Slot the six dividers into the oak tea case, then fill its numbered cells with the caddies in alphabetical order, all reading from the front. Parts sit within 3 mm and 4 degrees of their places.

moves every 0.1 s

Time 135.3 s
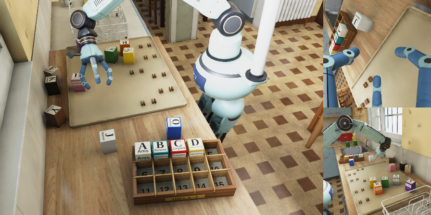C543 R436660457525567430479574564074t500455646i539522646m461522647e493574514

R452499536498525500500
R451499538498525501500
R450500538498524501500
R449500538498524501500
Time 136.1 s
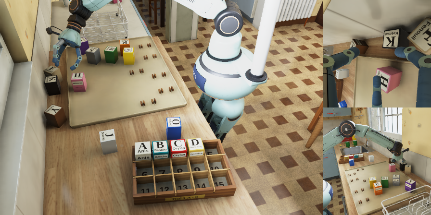C543 R389660492469562428525578557074t500455646i539522646m461522647e487582531

R455506534499512501500
R463510525500507501500
R475513515500503501500
R487513507
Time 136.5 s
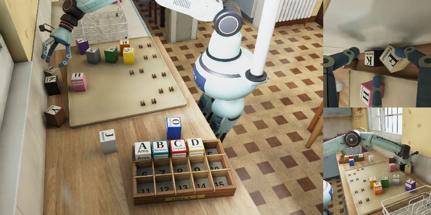C543 R375665502463562431530579554074t500455646i539522646m461522647e480597537

R495509502
hold
hold
hold
hold
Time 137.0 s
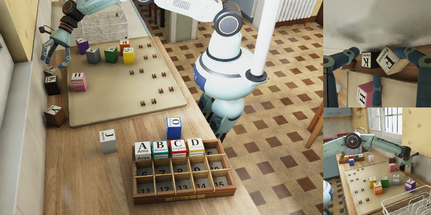C543 R374666502463562431530579554074t500455646i539522646m461522647e479600537

R498503499
R497506498
R497509498500499500500
R498509499
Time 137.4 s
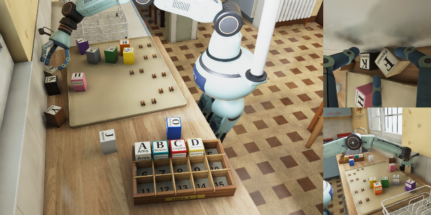C543 R373668502463562431529579554074t500455646i539522646m461522647e478603537

R498509499
R500508499t500504500i496498500m504498500
R500506500t500508499i490495499m510495498
R500503500t500503500i497498500m503499500
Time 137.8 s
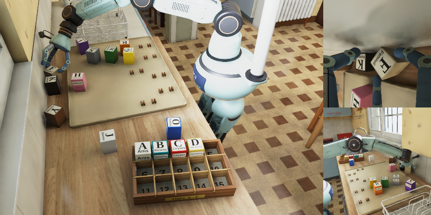C543 R373672502463562430529579554066t500459646i536521646m465520646e478606537

Rt500510498i488493497m512493497
Rt500498501i502501501m498501501
Ri503502501m497502501
Ri504504501m496504501
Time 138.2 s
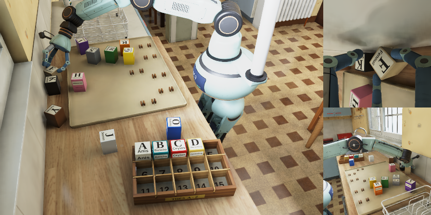C543 R373672501463562430529579554062t500461647i534519646m466519646e478606537

Rt500506500i496498501m505498501
R501500501t500512500i490494500m510494500
R501500502t500513500i490494500m510494500
R501500503t500503500i498499499m502499499
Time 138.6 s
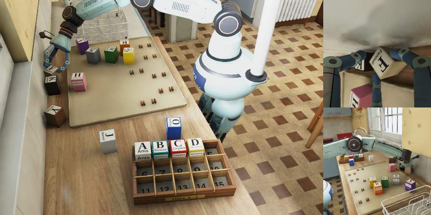C543 R373672502463562430529579554052t500470647i532517647m469517648e478605537

R502500503t500504498i489495496m511495496
R503500503t500513493i476488489m524488489
R503498504t500523488i464481481m536481480
R502491503t500520489i463483479m537483479
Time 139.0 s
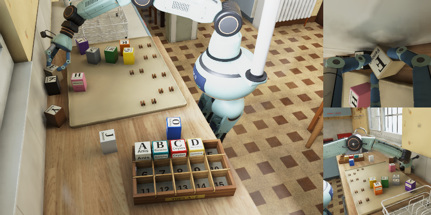C543 R374672503463561430529579554037t500484640i530509645m470509645e478604538

R501481501t500510495i464488481
R500464500t500501500m536492482
R503452498t500498503i464494483
R518452488500499500500t500498502
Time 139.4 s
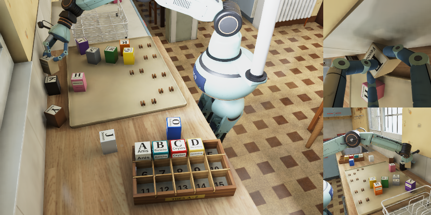C543 R375658503463561430529579554029t500493636i530503644m470502644e481596537

R533463477500497500500m535495483
R545479470499495499500t500501499i465494483
R551493468498494499500
R552500467498493499500
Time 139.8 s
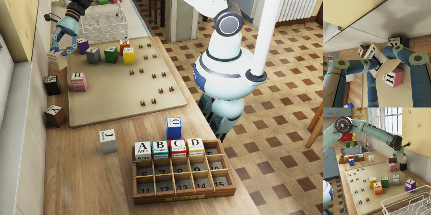C543 R389648494466561428527579555030t500492637i530503644m470502644e492574532

R552502466499492498500
R551501466499492498500
R551499467498492498500
R554498466498492498500
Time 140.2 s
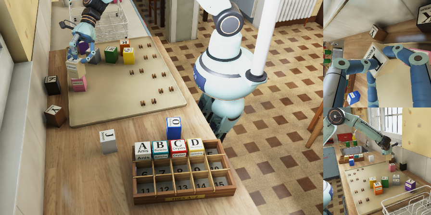C543 R415648477476559423522581555029t500493636i530503644m470502644e502562526

R556499464498492498500t500501499
R555502463499492498500
R553506463499492498500i465494484
R544513469499494499500
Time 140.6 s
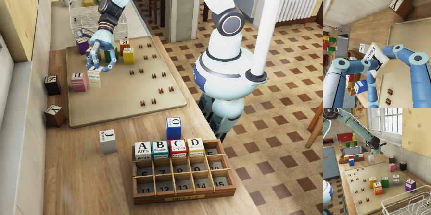C543 R439648461485558420517581556029t500493636i531503644m470502644e512554520

R534520478499496499500
R520522488
R508518495
R502511499
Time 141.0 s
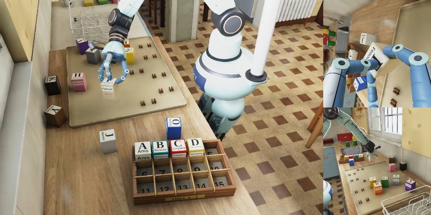C543 R448657455488558419516582556029t500493636i531503644m470502644e511555517

Rm535494484
hold
R500500500
hold
B496505500
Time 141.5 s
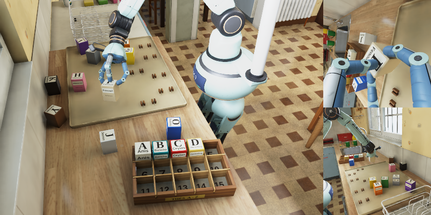C543 R448658455488558419516582556029t500493636i531503644m470502644e511555517

B489513500
B482521500
B478526501
B478526501
